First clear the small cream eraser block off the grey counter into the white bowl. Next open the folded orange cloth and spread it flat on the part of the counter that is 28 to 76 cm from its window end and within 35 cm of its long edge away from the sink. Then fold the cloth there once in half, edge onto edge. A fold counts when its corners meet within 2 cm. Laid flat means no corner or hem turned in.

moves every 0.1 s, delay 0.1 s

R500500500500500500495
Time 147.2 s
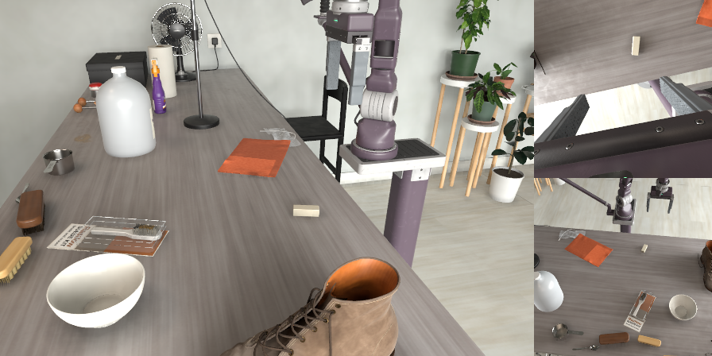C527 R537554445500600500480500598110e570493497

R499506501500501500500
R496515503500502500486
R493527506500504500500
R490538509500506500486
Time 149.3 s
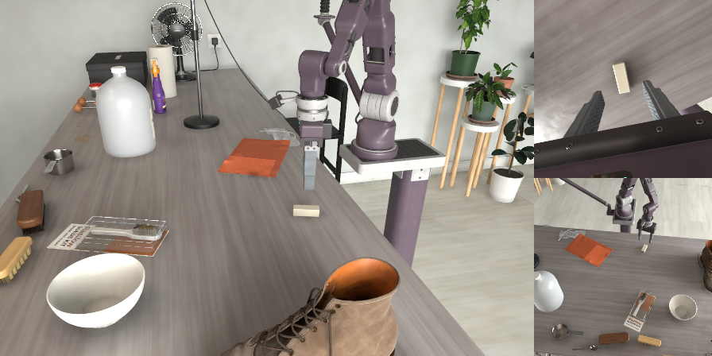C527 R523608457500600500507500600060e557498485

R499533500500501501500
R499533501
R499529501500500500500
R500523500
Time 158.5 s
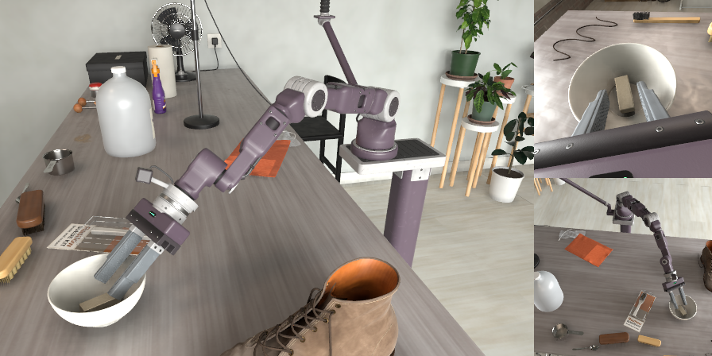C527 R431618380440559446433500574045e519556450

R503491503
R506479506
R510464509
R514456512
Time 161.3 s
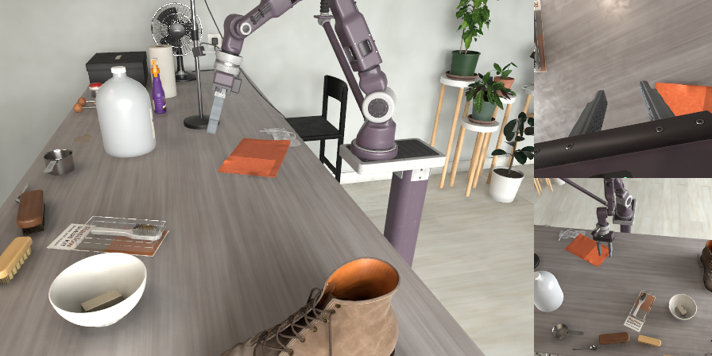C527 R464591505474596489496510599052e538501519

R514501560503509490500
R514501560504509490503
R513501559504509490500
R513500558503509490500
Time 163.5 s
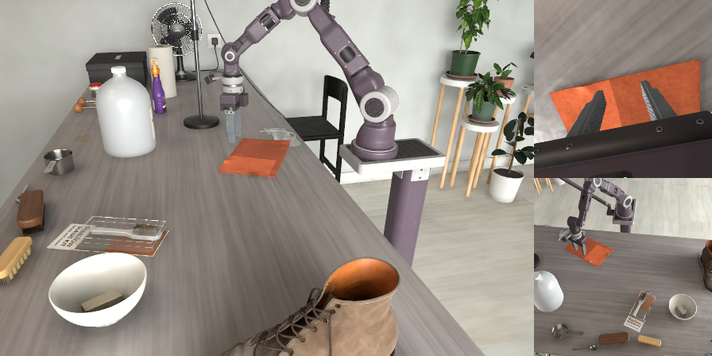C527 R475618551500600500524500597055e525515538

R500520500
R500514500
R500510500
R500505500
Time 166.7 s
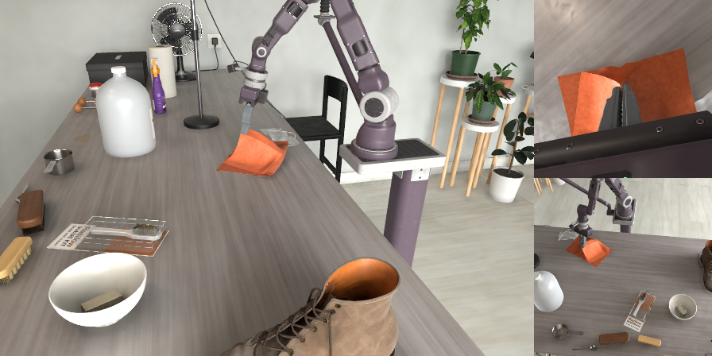C527 R483610549479598505524500597003e540503530

hold
hold
R508501498
R516502496
R526506493
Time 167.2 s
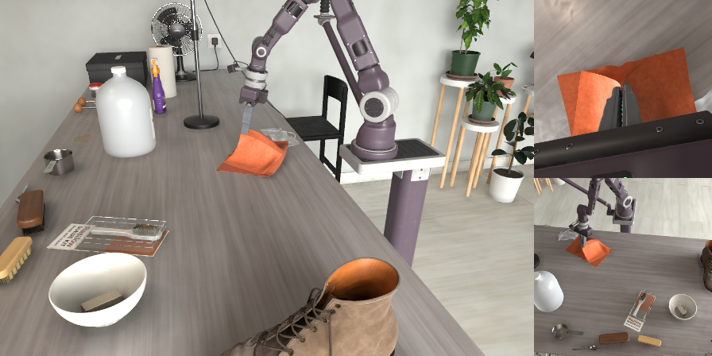C527 R484611549480598505524500597003e541502530

R532510492500500499500
R536515491499500495500
R536517491498500492500
R530517492498500492500
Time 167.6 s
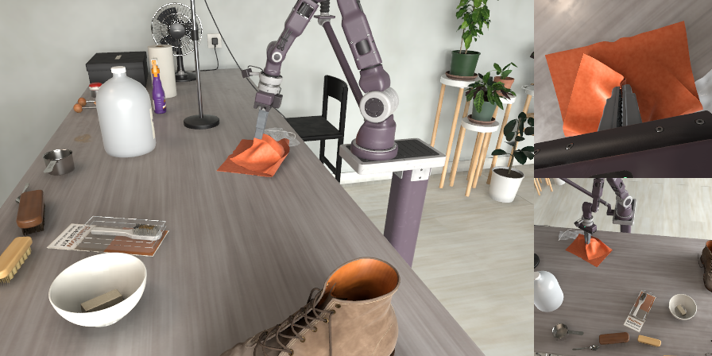C527 R496614546482598505524500597003e544500527

R522514495499500494537
R512509497499500496500
hold
hold
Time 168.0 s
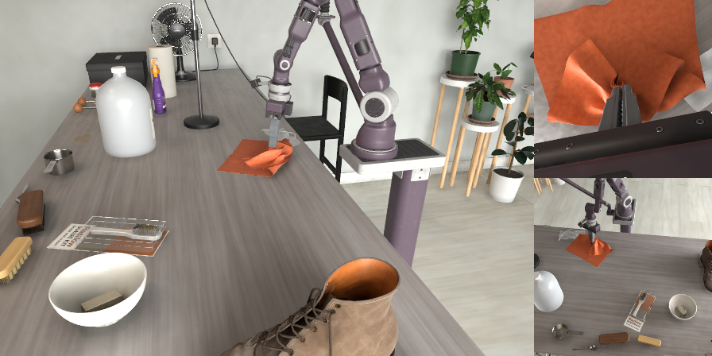C527 R506620544490599503524500597003e543501527

hold
hold
hold
hold
R500489500e512495501
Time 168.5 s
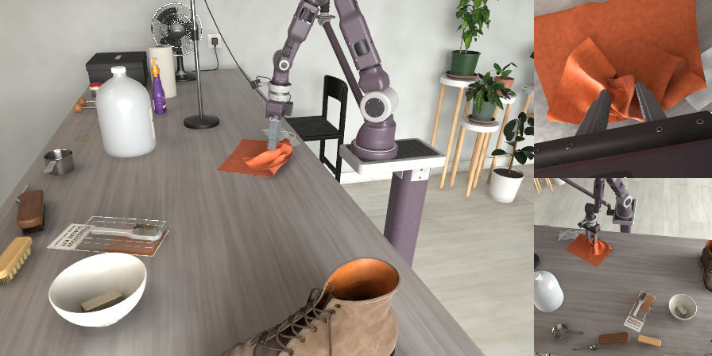C527 R506620544490600502524500597040e543501527

R499477500
R494464502
R486458503500500500530
R473461506499500498500
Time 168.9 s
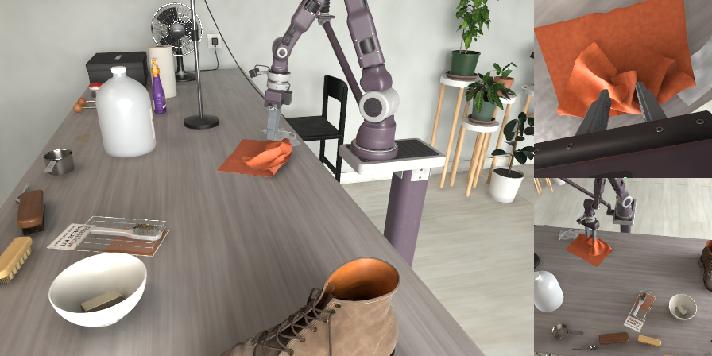C527 R504610544490599503524500597040e549498526

R460468510499499495540
R452477512498499494540
R449483513499500495540
R454488511499500496540
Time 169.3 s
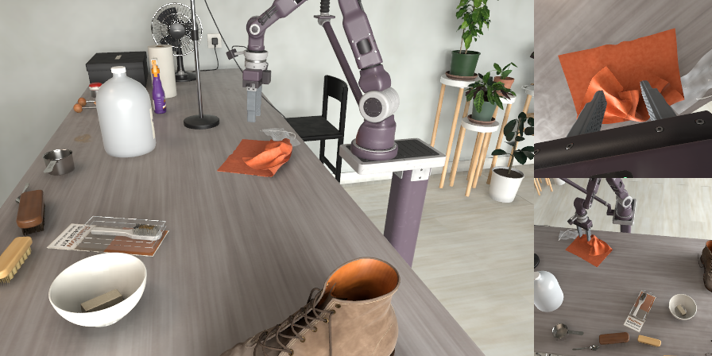C527 R488597548496600501523500597065e545500529

R463491509499500497534
R478495505
R490498503
hold
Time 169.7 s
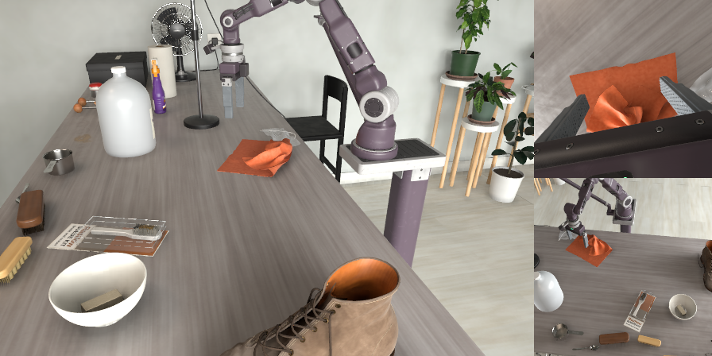C527 R476594551500600500523500597110e533508534

hold
hold
R500509499
R500520499
R501533499
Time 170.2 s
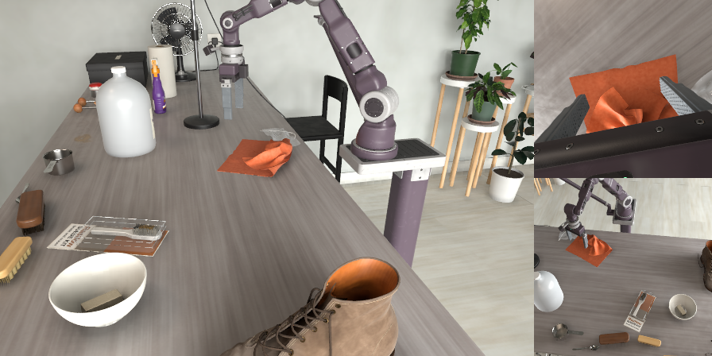C527 R476596551500600500523500597110e533508534

R501541500e490510508
R501545500501501500500e487512509
R501545500e485514507
R501541499
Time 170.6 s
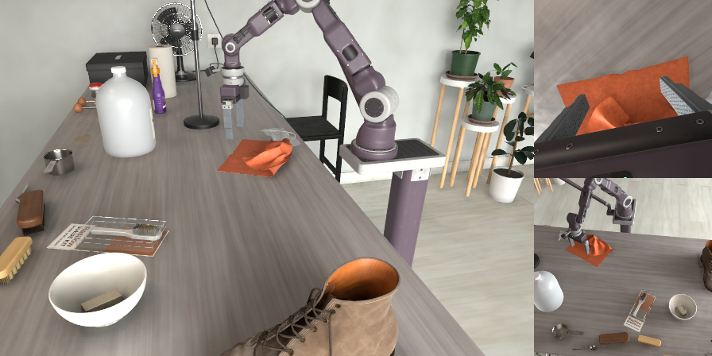C527 R476613551500600501524499597110e528512537

R500535499500500501500
R500526500
R500519500
R500513500
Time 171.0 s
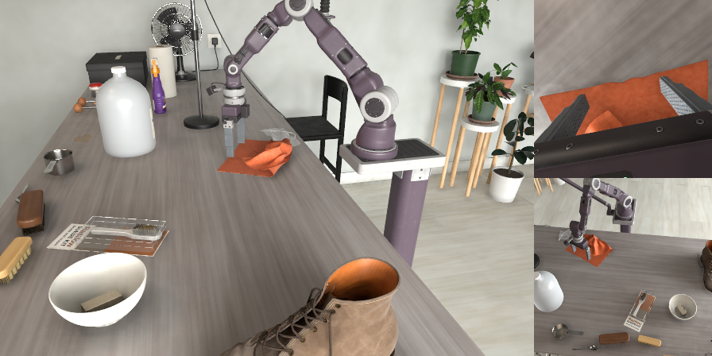C527 R476626551500600501524500597110e523517539

R500509500
R500505500
hold
hold
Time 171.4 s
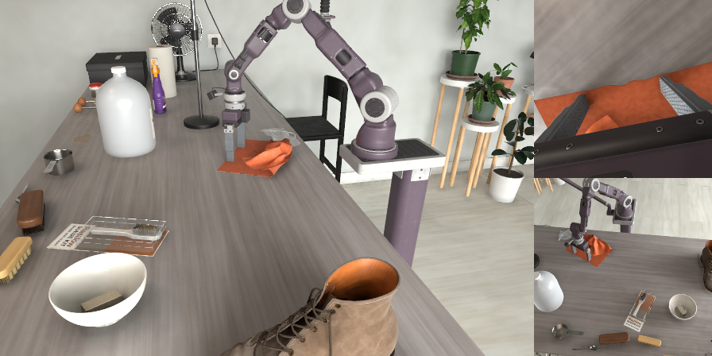C527 R476629551499600500524500597110e521519539

R501502496
R503502487500499499500
R505502476500497499500
R507502468500496499500
R508502463500496499500
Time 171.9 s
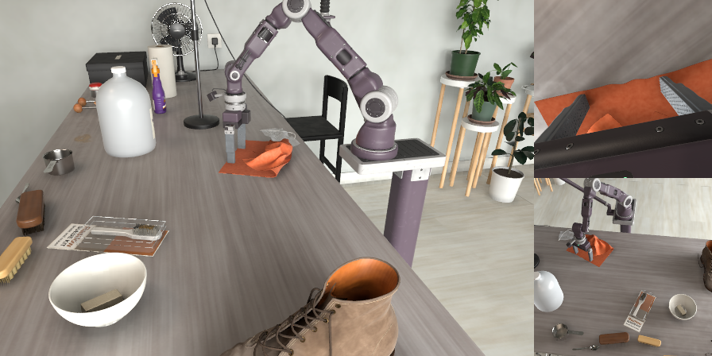C527 R477629546500600500523500597110e521518537

R509502460500496499500
R509502460500496500500
R508502460500496500500
R508502459500496499500
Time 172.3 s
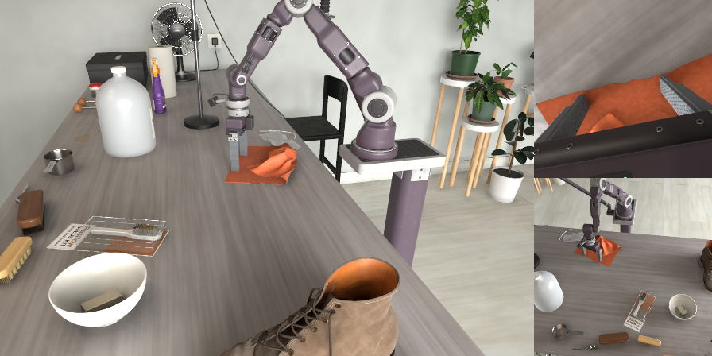C527 R480629531500600500517500598110e521514527

R509502459500496499500
R509502459500496499500
R509502459500495500500
R508502460500495500500
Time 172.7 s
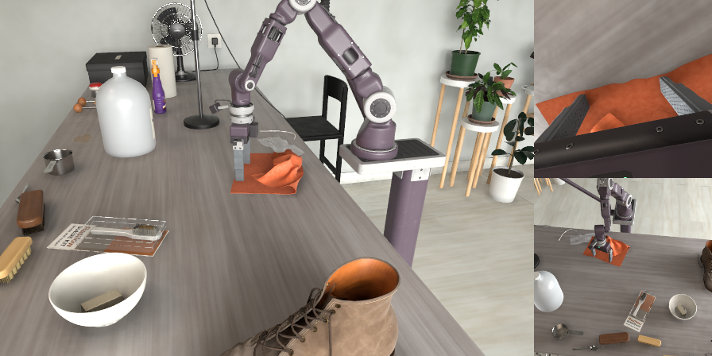C527 R483629515500600500512500599110e521512517

R509502460500495499500
R508502459500496499500
R508502459500496500500
R508502459500496500500
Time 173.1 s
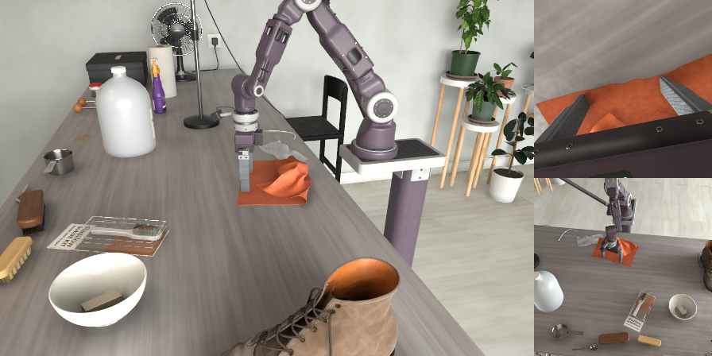C527 R486629499500600500506500600110e522511507

R509502459500495499500
R509502460500495499500
R509502460500496500500
R508502460500496500500
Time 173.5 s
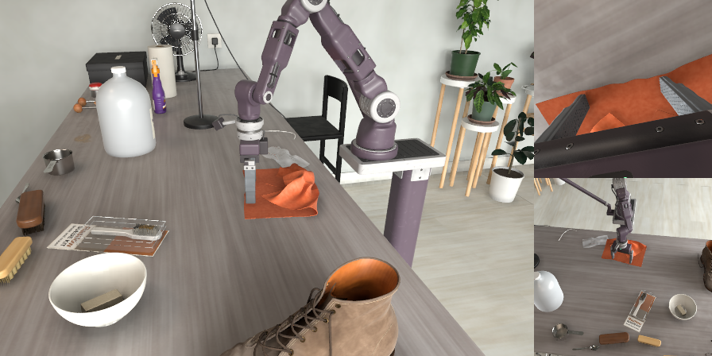C527 R490629483500600500499500600110e523511497

R508502459500496500500
R508502459500496499500
R509502459500496499500
R509502459500495500500
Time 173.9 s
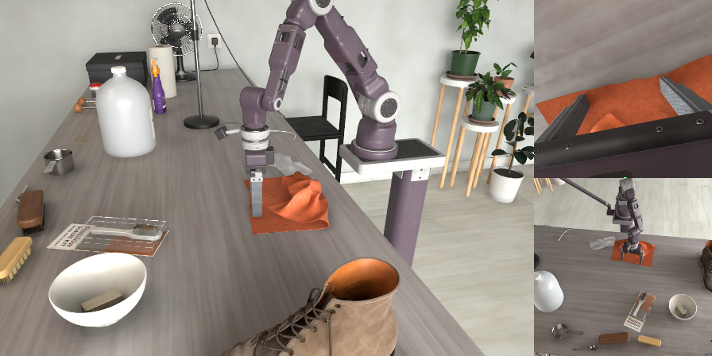C527 R493629468500600500494500600110e525512488

R509502459500495500500
R510502460500495500500
R512502461500495500500
R517502463500495500500
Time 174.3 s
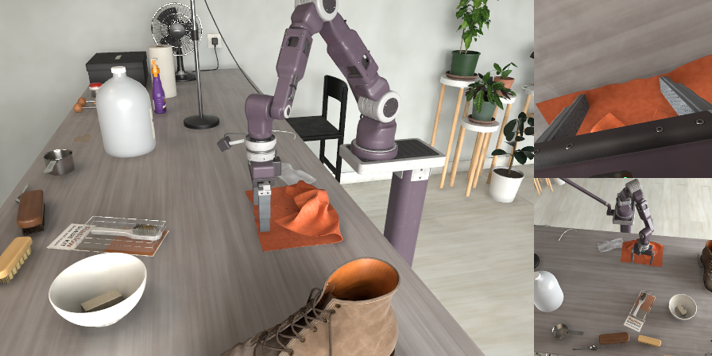C527 R496629451500600500488500599110e526515479

R522502466500495500500
R528502472500496500500
R534502479
R538502486
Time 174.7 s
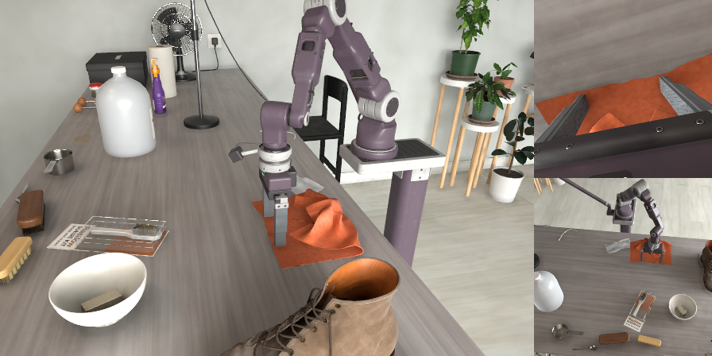C527 R504629438500600500481500598110e531516471

R540502494
R542502500
R542502504
R542502507
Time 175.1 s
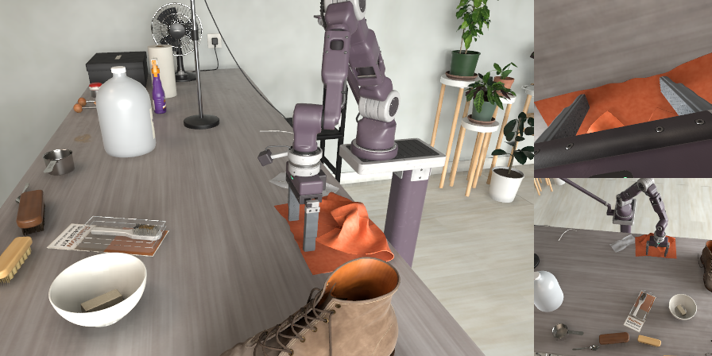C527 R520629435499600500481500598110e540512467

R540502508
R540502508
R539502508
R534502507
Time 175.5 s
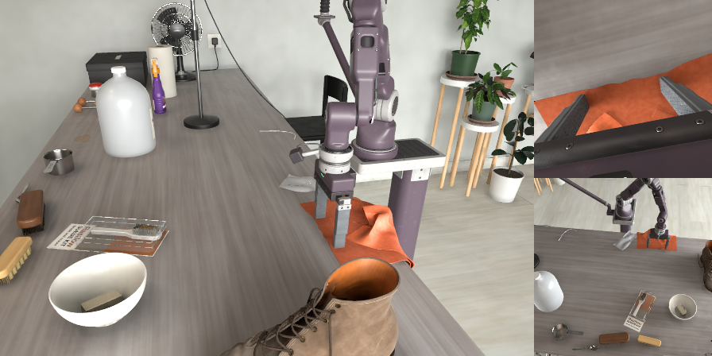C527 R535629438499600500481500598110e551508466

R526502506
R518502504
R509502502
hold
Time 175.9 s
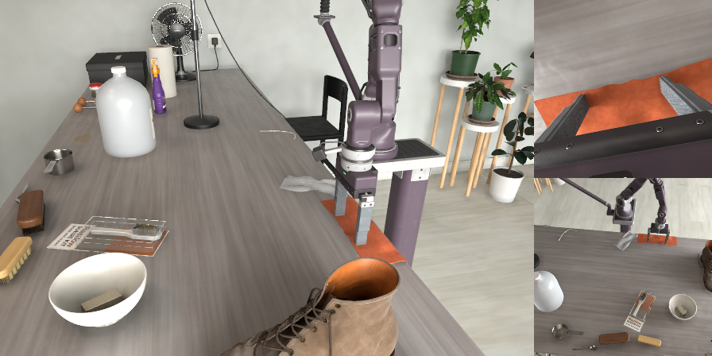C527 R546629440499600500481500598110e559506466

hold
hold
hold
hold
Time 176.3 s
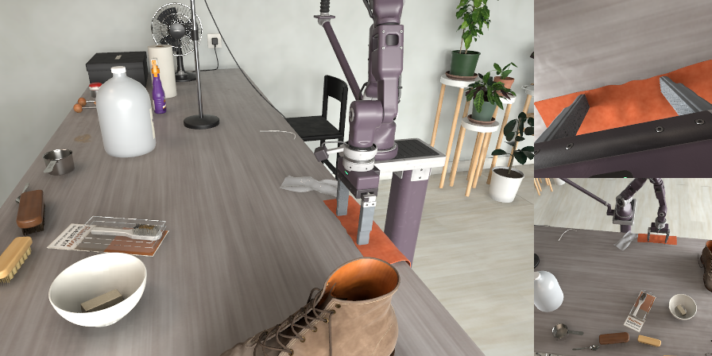C527 R547629440500600500481500598110e559506466

hold
hold
hold
hold
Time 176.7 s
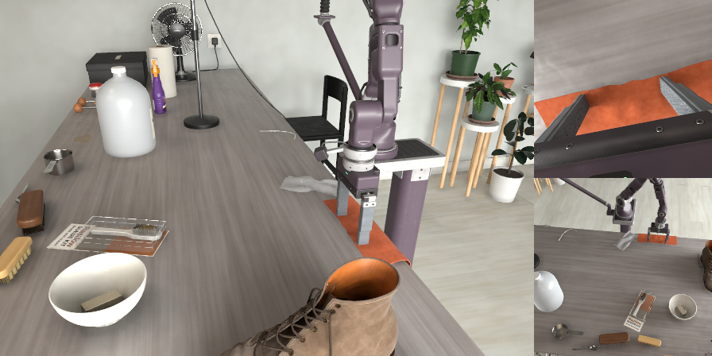C527 R547629440500600500481500598110e559506466

hold
hold
hold
hold
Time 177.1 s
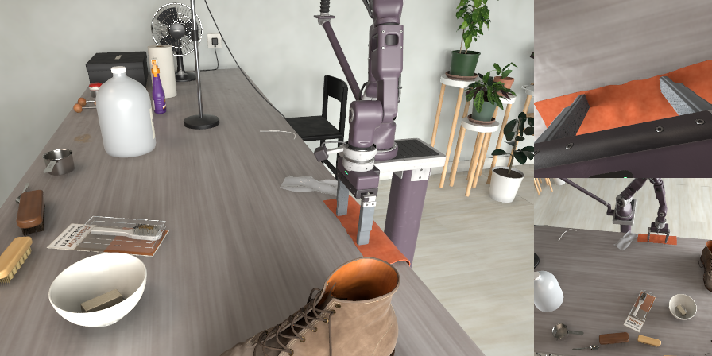C527 R547629440500600500481500598110e559506466

hold
hold
hold
hold
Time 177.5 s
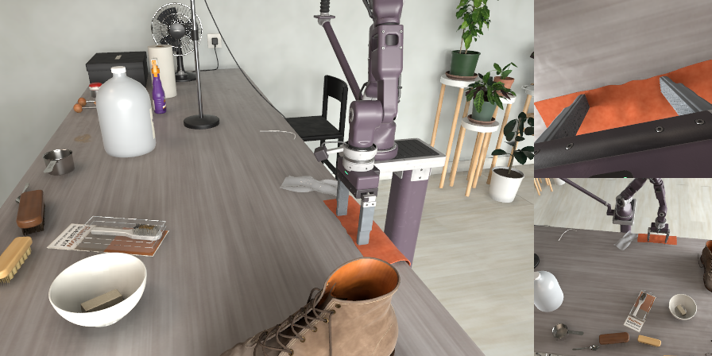C527 R547629440500600500481500598110e559506466

hold
hold
hold
hold
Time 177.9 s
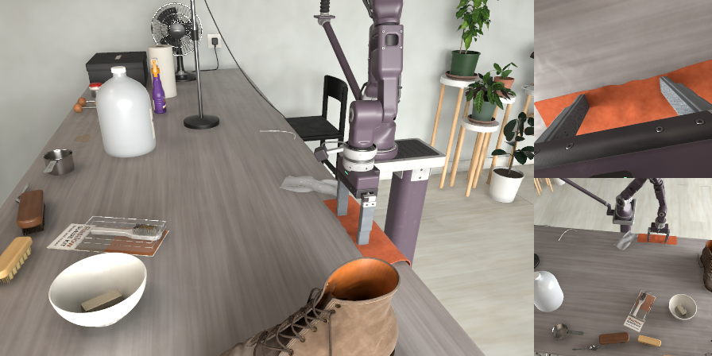C527 R547629440500600500481500598110e559506466

hold
hold
hold
hold
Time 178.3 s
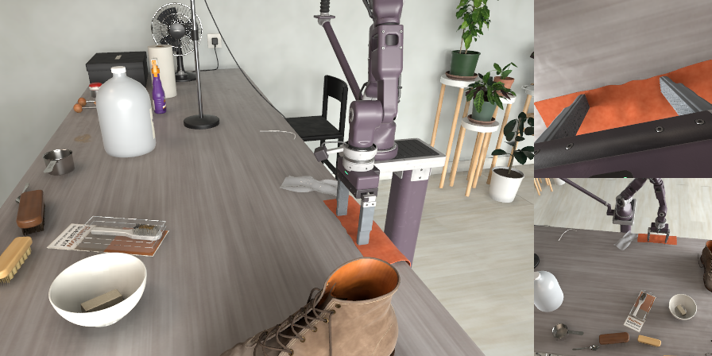C527 R547629440500600500481500598110e559506466

hold
hold
hold
hold
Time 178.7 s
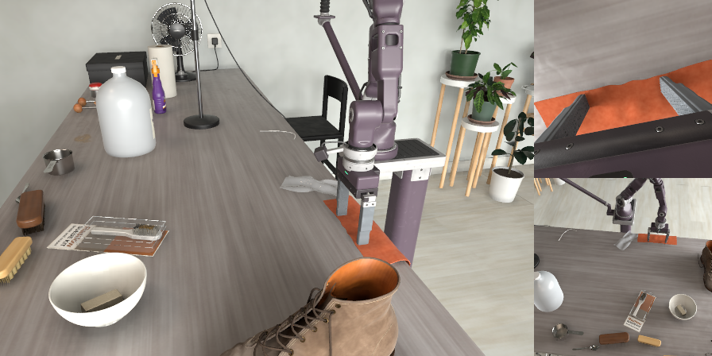C527 R547629440500600500481500598110e559506466

hold
hold
hold
hold
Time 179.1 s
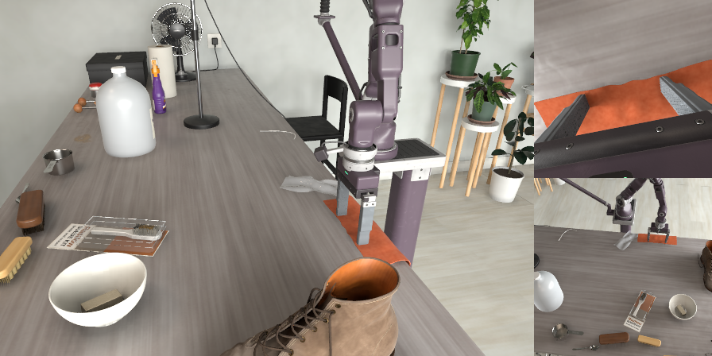C527 R547629440500600500481500598110e559506466

hold
hold
hold
hold
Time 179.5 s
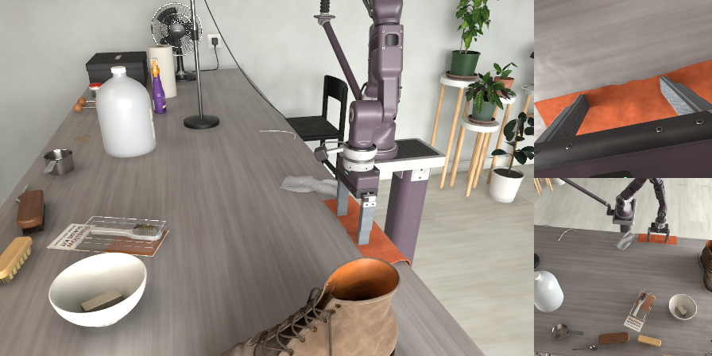C527 R547629440500600500481500598110e559506466

hold
hold
hold
hold
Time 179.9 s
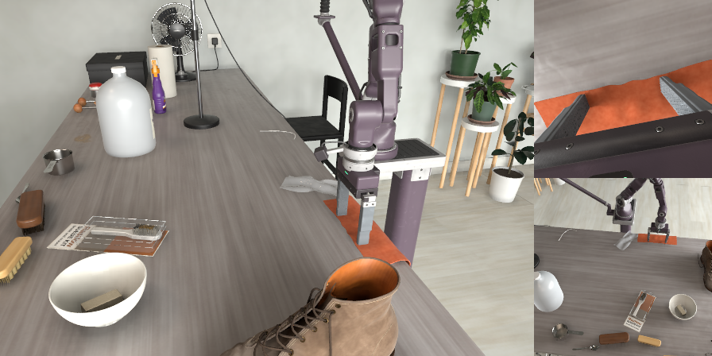C527 R547629440500600500481500598110e559506466

hold
hold
hold
hold
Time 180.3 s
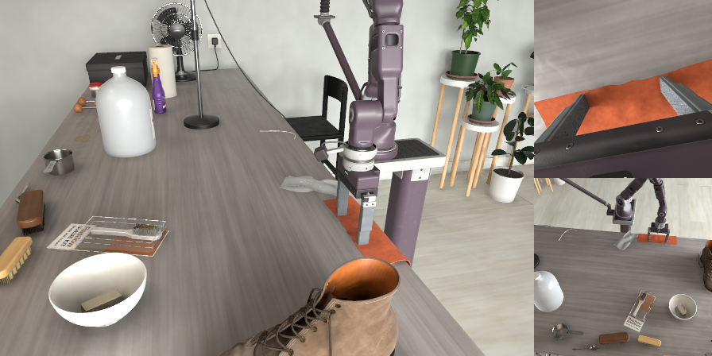C527 R547629440500600500481500598110e559506466

hold
hold
hold
hold
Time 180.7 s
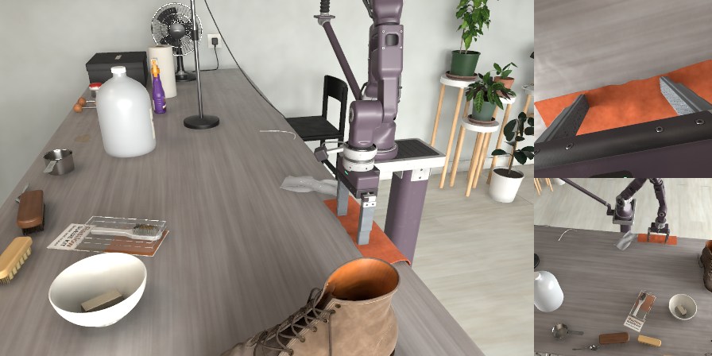C527 R547629440500600500481500598110e559506466

hold
hold
R493502499
R484502496500499499500
R474502494
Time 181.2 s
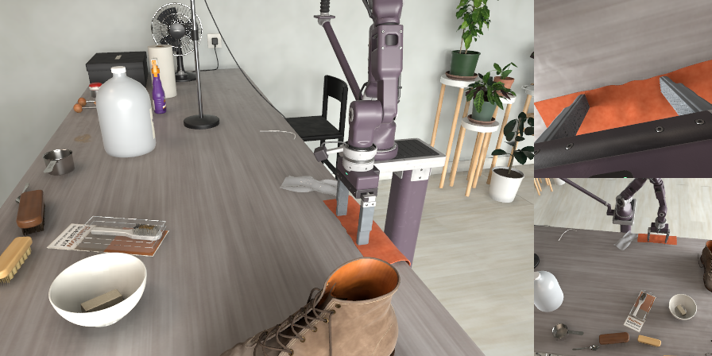C527 R546629440500600500481500598110e558506466

R467502492
R463502491
R460502491
R460502491
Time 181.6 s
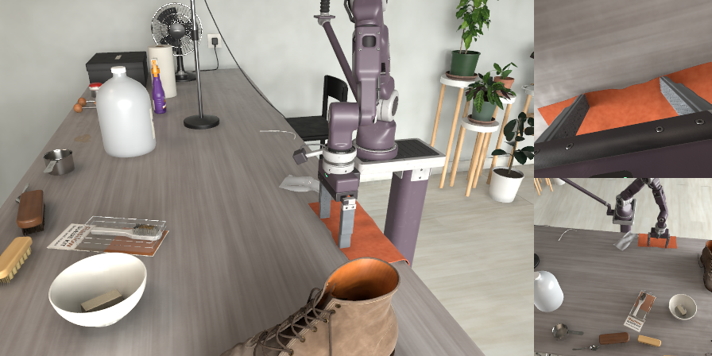C527 R534629437501600500480500598110e549509466

R459503491
R460503491
R460503491
R461502491
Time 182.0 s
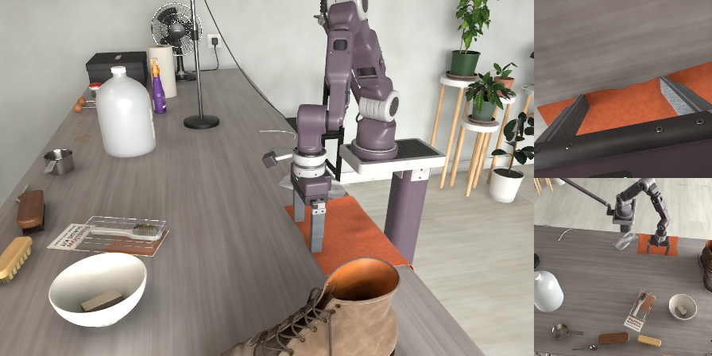C527 R519629433501600500480500598110e539514467

R460503491
R460503491
R460503490
R460503490
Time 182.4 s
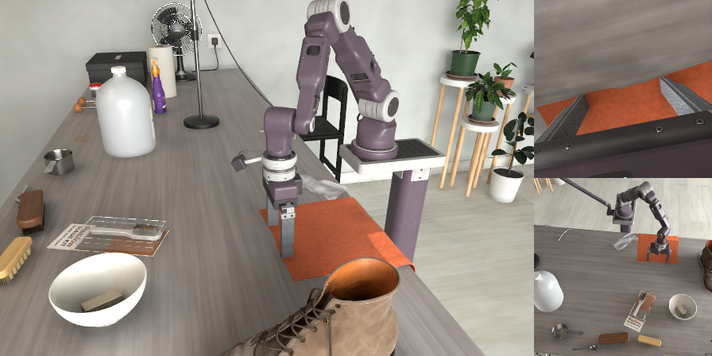C527 R504629429502600500480500598110e530520467

R461503491
R463503492
R465503492
R470503493
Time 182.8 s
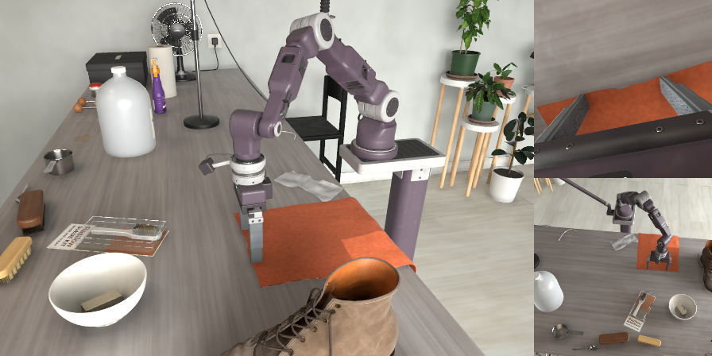C527 R489629426501600500480500598110e522528466

R477503495
R487503497
R494503499
hold
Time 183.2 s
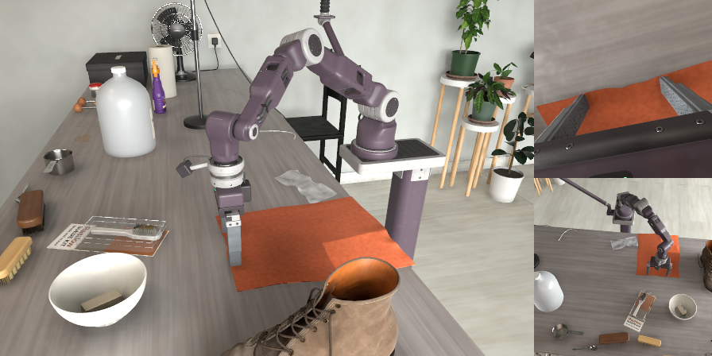C527 R479629423501600500480500598110e517535464

hold
hold
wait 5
R500490501
R501479503
